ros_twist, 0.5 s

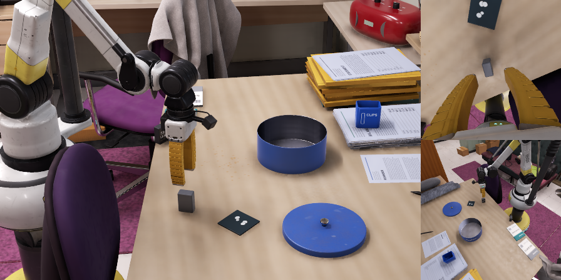R 467 132 112, 0 -1 -100, 38 -92 1, 54. Camera 1458 -886 1007, -58 65 -49, 76 65 -3

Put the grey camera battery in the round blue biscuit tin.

twist: {linear: {x: -0.005, y: 0.014, z: -0.041}, angular: {x: 0.00, y: -0.01, z: 0.02}}
gripper: {position: 0.053}
